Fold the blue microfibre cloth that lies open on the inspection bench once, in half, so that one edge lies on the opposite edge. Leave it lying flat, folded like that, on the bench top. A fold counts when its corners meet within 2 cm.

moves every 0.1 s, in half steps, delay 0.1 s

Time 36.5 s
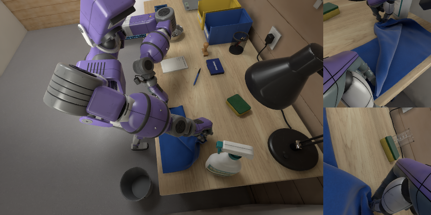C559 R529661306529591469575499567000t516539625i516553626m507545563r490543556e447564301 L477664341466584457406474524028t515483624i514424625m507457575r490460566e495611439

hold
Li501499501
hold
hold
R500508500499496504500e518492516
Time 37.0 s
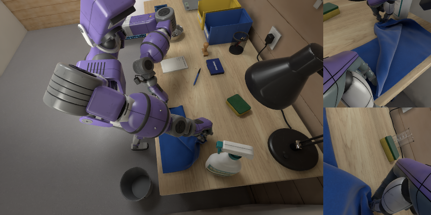C559 R529661306528591469575499567000t516539625i516553626m507545563r490543556e447564301 L477664342466584457406474524028t515483624i515424626m507457575r490460566e495611439

R500514500499492507500e535488530
R500518497501490508500e538490530
R497516495504490508500e528498517 Li499499499
R495514491502494507500e513504500
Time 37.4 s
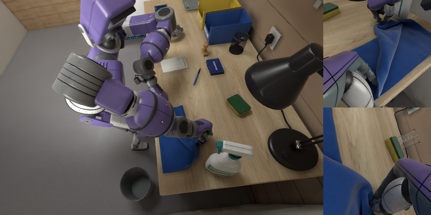C559 R529664306526592470571502570000t516539625i516553626m507545563r490543556e452563305 L477664342466584457406474524028t515483624i516424626m507457575r490460566e495611439

R496512492t503532485e501508488
R498508496t502525489i505477489m500499503r500499502e496510486
Rt500512496i502490496m500498507r500498506e494508488 Li500499500
R500506497t499497499i499505499m500499507r500498508
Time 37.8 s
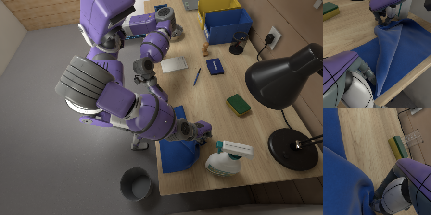C559 R528665305525593471570504572000t516539625i516554626m507544564r490542557e453564304 L477664342466584457406474524028t515483624i515423625m507457575r490460566e495611439

Rt499495499i499506499m500499508
Rt499494499m499500506r500499505 Li500499501
Rt500495500i500505500m500500503
Rt500496500m500500501
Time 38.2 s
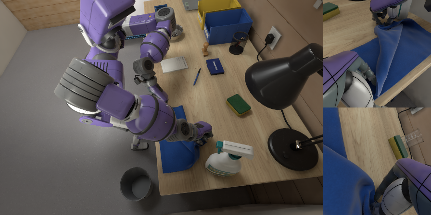C559 R528666305525593471570504572000t515535624i516558625m506543574r490540565e453564303 L477664342466584457406474524028t515483624i515424625m507457575r490460566e495611439

Rt500494500i499507500
R498504499
Rt501492500i499508500e491508488
R497504498i499507501
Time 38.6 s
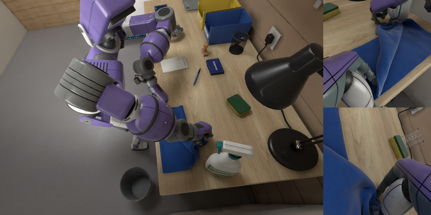C559 R528666304525593471570504572007t514531624i515563624m507543574r490540566e453564303 L477663342466584457406474524028t515483624i515424626m507457575r490460566e495611439

R495502496t501492501i499509501
R495502496
R497504495t501493501i499509501
R497504495
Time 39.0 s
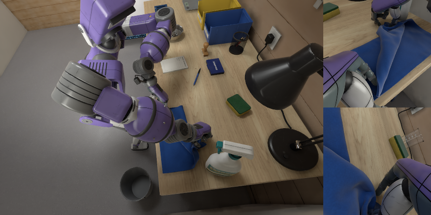C559 R527666304525593471570504572018t515524624i515570625m507543574r490540566e451565302 L477663342466584457406474524028t515483624i515424626m507457575r490460566e495611439

R497504495t501493500i500508500 Li499499499
R497504495i500507500
R497504495t501493500i500508500
R497504495t501495500
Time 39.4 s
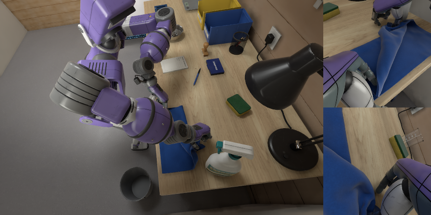C559 R526666303525593472570503572027t515518624i514575625m507543574r490540566e450565302 L477664342466584457406474524028t515483624i515423625m507457575r490460566e495611439

R497504495t501497500i501505501
Rt501499500i501503501 Li500500501
R498504499t501500500i501501501
Rt501501500i501500500
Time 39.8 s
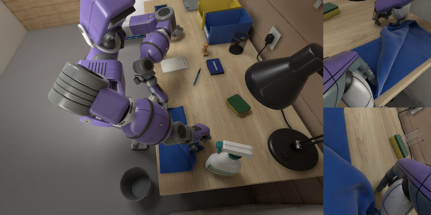C559 R526666302525593472570503572031t515515624i515579625m507543574r490540566e450565301 L477664342466584457406474524028t515483624i515423625m507457575r490460566e495611439

Rt500502500i501499500
Rt500503500i501498500
Ri501497500 Li500499500
Rt500503500
Ri501496500 Li501499500
Rt500503500i501495500
Ri501494500
hold
Rt501501501i502495500
R500500497i502495500 Li499500500
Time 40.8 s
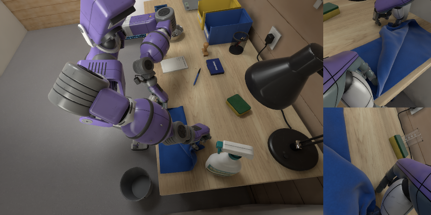C559 R526666302525593472570503572025t515520624i515576625m507543574r490540566e449565301 L477664342466584457406474524028t515483624i516424626m507457575r490460566e495611439

R500492497
R498482499500506500500t500501500i500498500e491488511
R500472500503520500500i499500500e484482513
R500466500503532500500t500503499i499499500
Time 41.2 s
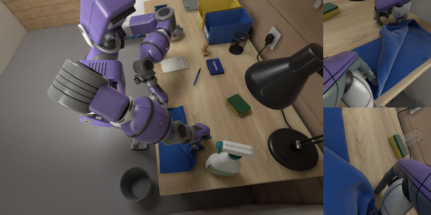C559 R525664302524593471571503571022t516520625i516572625m507543574r490540566e449564303 L477664341466584457406474524027t515483624i515424625m507457575r490460566e495611439

R502466501504536501500t500508499i500494499m500500499r500501499
R502470501506536499500t500501500i499500500m500501500 L500502500
R500482500506538499500t500507499i500494499
R501494498504538498500t499499500i499501500m500500501r500500501e489502494 Li500499499
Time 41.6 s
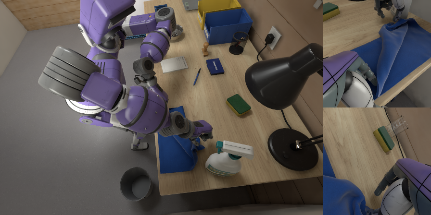C559 R525657302517594469585501552015t516526624i516569625m507543573r490540566e446559307 L477664342466584457406474524028t515483624i515424626m507457575r490460566e495611439

R501500498504538498500e495506491
R506498499504538498500e494510485
R502500501506538499500
R500502500504538501500t500499500e492522471
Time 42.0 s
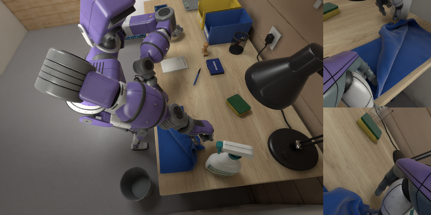C559 R526656302510594469596499527016t515525624i515569625m507543574r490540566e444560306 L477664342466584457406474524028t515483624i515424625m507457575r490460566e495611439

R501500498504538498500e495524468 Li499499501
R501500498506536499500e496526469
R501498498506536499500e502526471
R501500498504538501500e507528475
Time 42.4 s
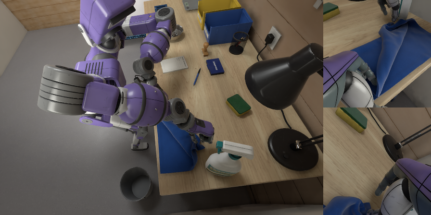C559 R525657302502596471600498500017t515524624i515569625m507543574r490540566e443564300 L477664341466584457406474524028t515483624i515424625m507457575r490460566e495611439

R501500498503538500500e511526476
R501502498504536498500e513526480
R501500498504536498500e517520485
R501500498506538499500
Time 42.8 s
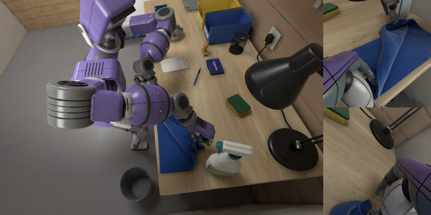C559 R525657301495597475597498474017t515524624i515569625m507543574r490540566e445570295 L477664341466584457406474524028t515483624i515424625m507457575r490460566e495611439

R501500498504538501500e525502507
R501500498504538501500e524510501 Li501500500
R501500498503538500500e524516496
R501500498504532498500
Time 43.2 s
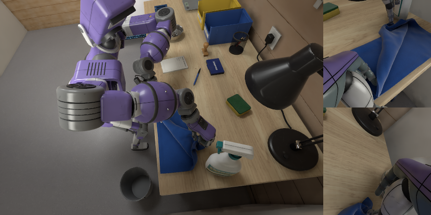C559 R525657301489597480586499449017t515524624i515569625m507543574r490540566e450572295 L477664342466584457406474524028t515483624i515424625m507457575r490460566e495611439

R500500500503518500500 Li500499500
hold
R500500500 Li499499500
hold
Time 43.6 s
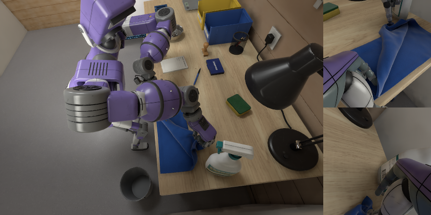C559 R525657301487598484577500437017t515524624i515569625m507543574r490540566e452573295 L477664342466584457406474524028t515483624i515424625m507457575r490460566e495611439

hold
R495510503500510500500
R492520507500522500500
R497530508502528501500
R502532504503524502500
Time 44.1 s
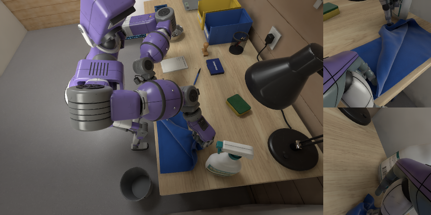C559 R524659302486598485573500431017t515524624i515569625m507543574r490540566e455573296 L477664341466584457406474524028t515483624i515424625m507457575r490460566e495611439

R502530501502514501500
R502524501500506500500
R499520502
R500516500
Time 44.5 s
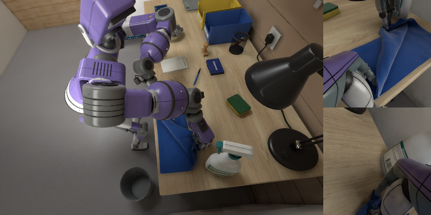C559 R524664303483598488564501423017t515524624i515569625m507543574r490540566e461575298 L477664341466584457406474524028t515483624i515424625m507457575r490460566e495611439

R500514500
R500514500t501497501i501502501 Li499499501
R497514500i501503501
R496514502t502495501i501505501
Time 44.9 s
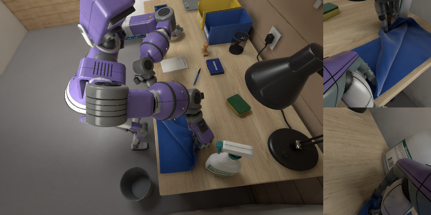C559 R524666303484598487564501423017t514524624i515569625m507543574r490540566e462575298 L477664342466584457406474524028t515483624i515423626m507457575r490460566e495611439

R495514503t502494501i501506501
R495514503
R495514503t502490500i501508500 Li500500499
R495514503t502492500i501506500
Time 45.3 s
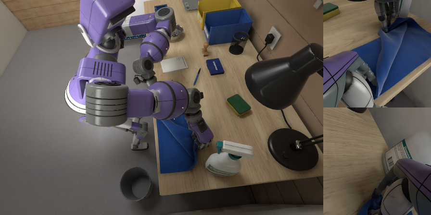C559 R524666303484598487564500423019t514524624i515572625m507543574r490540566e462575298 L477663342466584457406475524028t515483624i515423626m507457575r490460566e495611439

R495514503t502488500i501510501
R495514503
R495514503t503487500i502511501
R495514503e501514488
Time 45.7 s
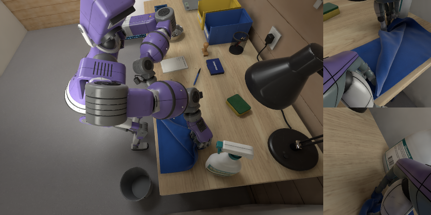C559 R523666304484598487564500423027t515518624i515575625m507543574r490540566e462575298 L477664342466584457406474524028t515483624i515424625m507457575r490460566e495611439

R495514503t503487500i502513500
R496514505t502488500i502513500
Rt501489500
Ri501512500
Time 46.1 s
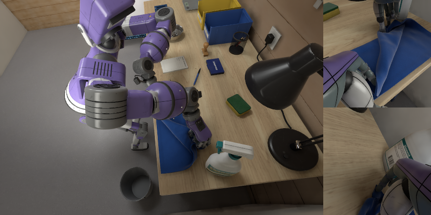C559 R522666305484598487564500423034t516512624i515580625m507543574r490540566e461576297 L477664342466584457406474524028t515483624i515424625m507457575r490460566e495611439

hold
hold
R498496499t500496501i500502501
R498480499503496502500t500507501i500491500m500500499r500500499
R500468500499484502500t501522498i502476497m500500497r500500497
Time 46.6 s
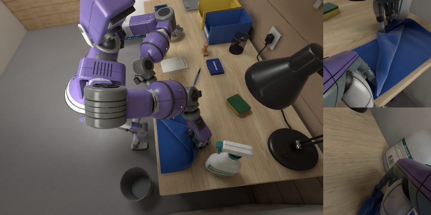C559 R522665305483598487564501423041t516508624i515584626m507543574r490540566e461575297 L477664342466584457406474524027t515483624i515424625m507457575r490460566e495611439

R500462503494470501500t502535493i503466491 Li500499501
R503462502493462499500t502533490i504469489m500500497r500500497
R503470500494462501500t499491502i498512503m500500502r500500502
R503482500496462499500 Li501499500
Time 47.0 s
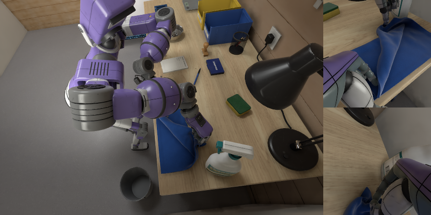C559 R523658305487597481579499438000t517540619i518551619m507543571r490541563e455573295 L477664342466584457406474524027t515483624i515424626m507457575r490460566e495611439

R503494500496462499500t498484505i497519506
R503500500493462499500 Li500498500
R503502500493462499500
R504500498493462499500
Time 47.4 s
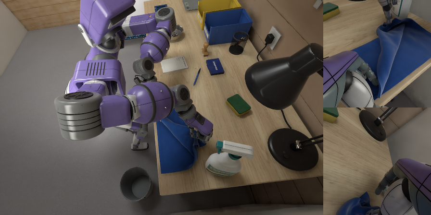C559 R523656305493596474592497462020t515522625i515572626m507543574r490541566e448575291 L477664342466584457406474524027t515483624i516424626m507457575r490460566e495611439

R502500497496462499500
R501500496496462499500
R502500497496462499500 Li499498499
R502500497493464499500
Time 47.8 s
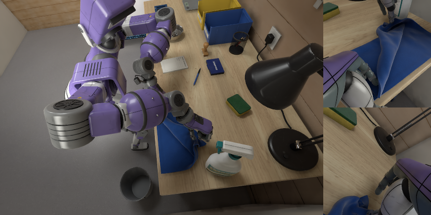C559 R524656304501595470599495488020t515523625i515572626m507543574r490541566e441577288 L477664341466584457406474524027t515483624i515424626m507457575r490460566e495611439

R504500495493464499500
R502500494494462501500
R502500494496462499500
R502500494496462499500 Li500499501
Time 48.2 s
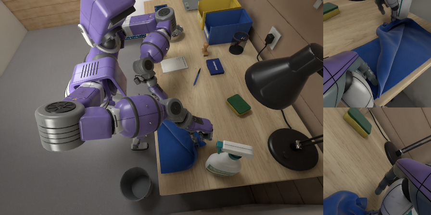C559 R525656303510594467599495515020t515523625i515572626m507543574r490541566e437578287 L477664341466584457406474524028t515483624i515423625m507457575r490460566e495611439

R502502494494462501500
R503502492494462501500
R502502491494462501500
R503500490494462498500e545420582
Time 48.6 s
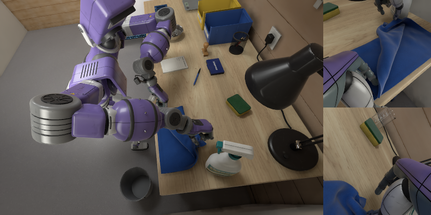C559 R526656302519593467591496541020t515523625i515572626m507543574r490541566e435574289 L477664342466584457406474524028t515483624i515424625m507457575r490460566e495611439

R505500491494462498500e571414607
R507500495496462499500e560452573
R502502494496462502500e533486529
R500502490496462499500
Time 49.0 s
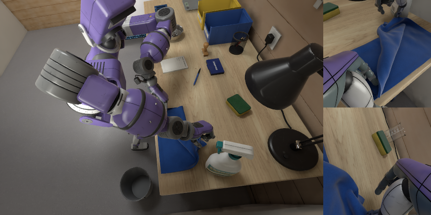C559 R527656300529591469576498564020t515523625i515572626m507543574r490541566e445560306 L477664342466584457406474524028t515483624i515424626m507457575r490460566e495611439

R500500490496464499500e512508494
R502500494497476500500e509506495
hold
hold
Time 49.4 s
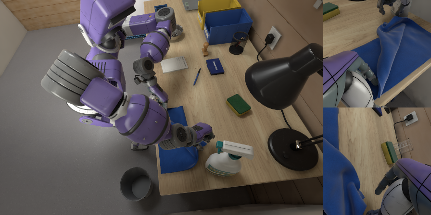C559 R528656298535590473562500579020t515523625i515572626m507543574r490541566e448561306 L477664342466584457406474524028t515483624i515424626m507457575r490460566e495611439

hold
hold
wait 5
R510512520498498503500t501503500i500497500e512504501
R518522535497496508500t501506500i500496500e524508501
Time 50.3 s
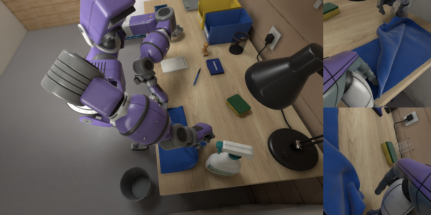C559 R528656299535590473562500579020t515523625i515572626m507543574r490541566e448561305 L477664342466584457406474524028t515483624i515424626m507457575r490460566e495611439

R516530528t500506499i500495499e521516489
R509530512t501515496i502486496m500500498r500500498e505524474
R497528500500500500500t500504499i500496499m499500500r500499500e495526468 Li499499499
R493524499t501508498i501491498m500500499r500500498
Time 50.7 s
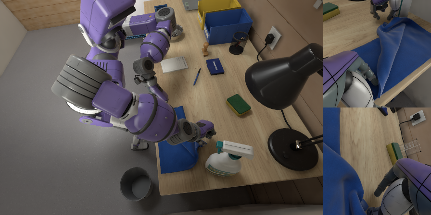C559 R530662304532591472561503580008t515531624i516565625m507543573r490541566e451564303 L477664342466584457406474524028t515483624i515424626m507457575r490460566e495611439

R493518499t501511496i501489496m500500497r500500497
R494514501t499494501i499504501m500500501r500500501 Li500499500
R497508500t499490503
Rm500500502 Li500499501
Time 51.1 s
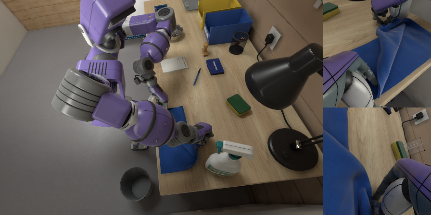C559 R529666303532591472561503580000t516540621i517555622m506543571r490540563e450567299 L477664341466584457406474524028t515483624i515424625m507457575r490460566e495611439

Ri499504501m500500501
Rt500500501i500500501
Rt500505499i500498500
Rt501511497i501492498m500500498r500500498
Rt503521493i503482494m500500497r500500497
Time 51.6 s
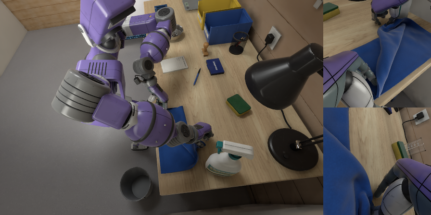C559 R529666304532591472560503580008t514531625i515564625m506543574r490540566e450568299 L477664342466584457406474524028t515483624i515423625m507457575r490460566e495611439

Rt504527489i505475489m500500497r500500497
Rt503523490i504479490m500500497r500500497
Rt503521490i504480490m500500497r500500497
R502500501t503520490i504481490m500500497r500500497
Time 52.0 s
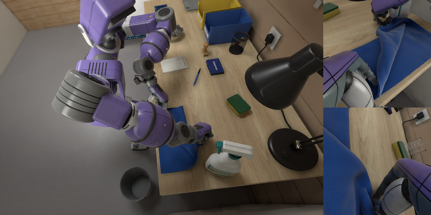C559 R529666304532591472560503580000t516546620i517552622m507543571r490540563e450568299 L477664342466584457406474524028t515483624i515424625m507457575r490460566e495611439

Rt504521489i504479489m500500497r500500497
Rm500500497r500501497
Rt504522489i504478489m500500497 Li500499500
Ri504477488m500500497r500501498
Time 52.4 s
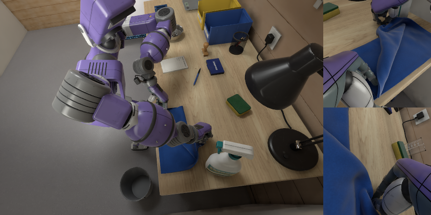C559 R529666304532591472561503580000t514546621i517554623m507544566r490541558e450568299 L477664342466584457406474524028t515483624i515424625m507457575r490460566e495611439

Rr500501498
Rt505522489i504476487m500501498
Rr500501499
R502494501m500501499r500501499
R502486501t505523488i504475487
R500476500
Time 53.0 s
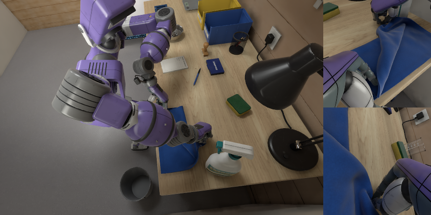C559 R529665304532591472560503580000t514546621i517554623m507545563r490543556e450567299 L477664341466584457406474524028t515483624i515424625m507457575r490460566e495611439

R498472499
R500480500t501494504i498504502m499499511r500497511
Rt502496504i499501502 Li501499500
Ri499500501
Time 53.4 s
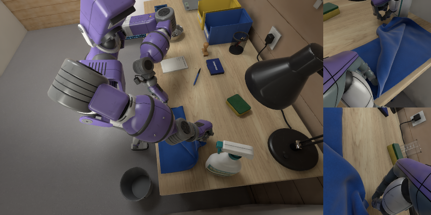C559 R529661304532591472560503580000t514544623i517556625m506543568r490540561e450564303 L477664342466584457406474524028t515483624i515424625m507457575r490460566e495611439

R500500500i500496500m500500503
Rt500501500i500495500
R501498498498502499500t501514495i502487495m500500499r500501499 Li499499501
R509494495501508496500t503527488i505475488m500500497r500500497 Li499500501
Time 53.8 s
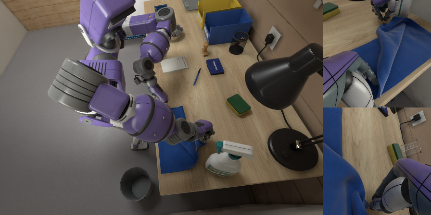C559 R529661304532591472561503580000t515542625i516554626m506543574r490540566e450564303 L477664342466584457406474524028t515483624i516424625m507457575r490460566e495611439

R519490492502518491500t505535481i507468481
R526484487504530488500t505533482m500500497r500500497
R526480483504538488500m500500497r500500497
R523478480506544489500m500500497r500500497 Li499499499
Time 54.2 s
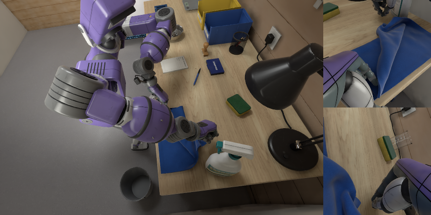C559 R533658302533589469572498569000t512546624i517552625m506544570r490540563e447566300 L477664341466584457406474524027t515483624i515424626m507457575r490460566e495611439

R516478480507550491500m500500497r500500497e465534457
R504480482511552496500m501500497r500501497e462544452
R489484489513552503500m501500497r500501497e464548452 Li500499500
R477488497514550508500m500500497e469548458
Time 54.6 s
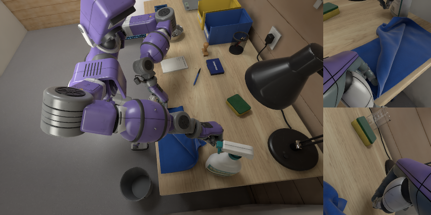C559 R535654298524590465591491539000t511546623i517552625m506544567r490541559e441571292 L477664341466584457406474524028t515483624i515424625m507457575r490460566e495611439

R469492504514544514500m500500497r500501498e476546463
R461496510515536517500m500501498e482544471
R460498515514528518500r500501499e487540474
R462498516511522519500m500501499r500501499e492534481
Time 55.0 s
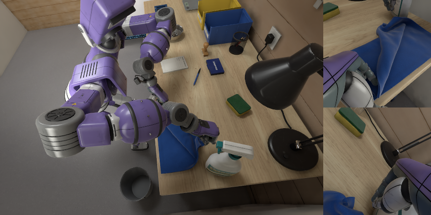C559 R528653299506595470599498511000t511546623i517552625m507544563r490542557e436581284 L477664341466584457406474524028t515483624i515424625m507457575r490460566e495611439

R468498515508516516500r500501499e496526486
R479498511504510511500e499516492
R489500507502504507500e502510494
R496500502
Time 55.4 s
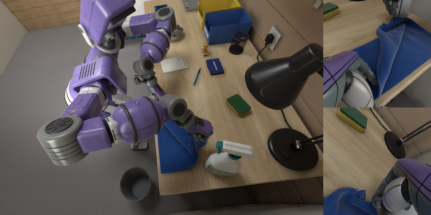C559 R521653302494597475600507501000t511546623i517552625m507545563r490543556e434587281 L477664342466584457406474524028t515483624i515424625m507457575r490460566e495611439

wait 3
Rt507527485i505472484m500500501r500500501
Rt506513494i503484493m500500502r500499504
Rt504496500i500499499m500500506r500497507
Rt503491501i499505500m500498509r500499506
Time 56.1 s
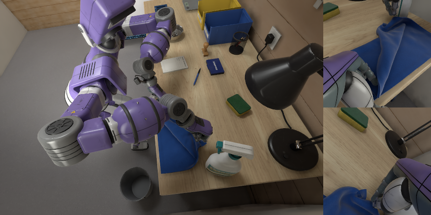C559 R521653303493597475600508501000t512545623i518552625m507545564r490543557e434587281 L477664342466584457406474524028t515483624i515424625m507457575r490460566e495611439

Ri498505500r500499506
Rm500500505r500500504
Rm500500503 Li500499501
hold
